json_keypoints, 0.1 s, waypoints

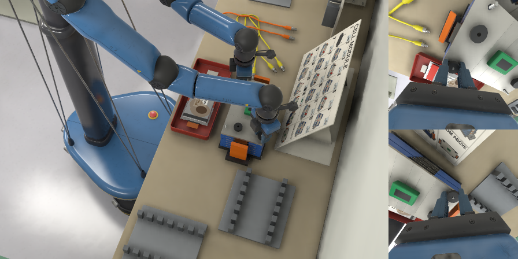R 632 -175 121, 0 0 -100, 73 -68 0, 27. L 513 7 120, 0 0 -100, 30 -95 0, 26. Base. Camera 704 -1035 1677, -16 46 -87, 95 31 -2
{"right": {"points": [632.5, -174.7, 240.9, 615.2, -158.9, 120.9, 649.6, -190.9, 120.9]}, "left": {"points": [513.9, 6.7, 239.8, 520.4, -15.1, 119.7, 506.6, 28.6, 119.8]}, "base": [0.0, 0.0, 0.000]}

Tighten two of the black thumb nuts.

{"right": {"points": [633.1, -174.3, 241.0, 612.2, -155.4, 120.9, 654.0, -194.2, 121.1]}, "left": {"points": [513.1, 6.8, 239.4, 521.1, -20.3, 119.4, 504.3, 34.0, 119.5]}, "base": [-0.2, -0.5, -0.001]}
